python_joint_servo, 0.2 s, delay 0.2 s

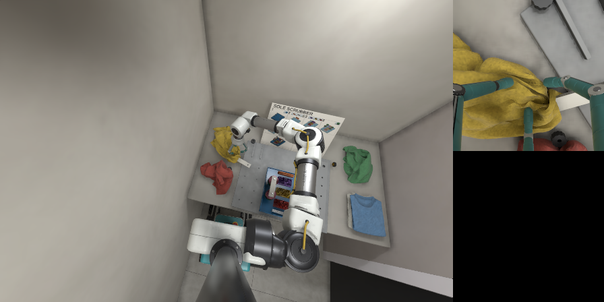R joints 90 13 -121 74 -81 60 39, 537 22 819, 0 0 -100, -94 -34 0, 54, tips 0 -33 200, 29 17 199, -29 16 199. Torso joints 414. Base. Camera 46 5 1916, 40 7 -92, 16 -99 0
arm.servo_j([1.575, 0.225, -2.109, 1.295, -1.418, 1.053, 0.687])
arm.gripper.move(0.054)
arm.move_thumb(0.000, -0.033, 0.200)
arm.move_index(0.029, 0.017, 0.199)
arm.move_middle(-0.029, 0.016, 0.199)
torso.move(0.414)
base.move(0.000, 0.000, 0.000)

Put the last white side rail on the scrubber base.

arm.servo_j([1.541, 0.251, -2.078, 1.257, -1.365, 1.059, 0.600])
arm.move_index(0.029, 0.016, 0.199)
